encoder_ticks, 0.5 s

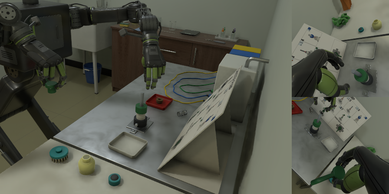R joints 69 75 -42 144 -100 88 -129, 341 -232 225, -1 0 -100, 97 26 -1, 30, tips 15 23 124, 24 68 126, 6 69 125, -10 43 56, -22 42 51. L joints 99 30 -95 87 92 -53 9, 557 32 186, 1 0 -100, -65 76 -1, 45, tips 15 -16 124, 24 -77 125, 6 -77 125, -10 -40 66, -21 -39 59. Torso joints 376. Base. Camera 910 -747 563, -37 81 -46, 89 45 7
2828,2901,1573,3686,914,3044,575,30,15,23,124,24,68,126,6,69,125,-10,43,56,-22,42,51,3177,2385,969,3039,3095,1443,2155,45,15,-16,124,24,-77,125,6,-77,125,-10,-40,66,-21,-39,59,376,0,0,2048

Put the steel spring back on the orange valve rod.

2828,2902,1574,3686,915,3044,575,16,16,41,120,22,58,123,7,61,123,-10,43,56,-22,42,51,3137,2438,975,2963,3081,1461,2122,26,15,-30,123,24,-68,124,6,-68,124,-11,-40,66,-21,-38,59,376,0,0,2048
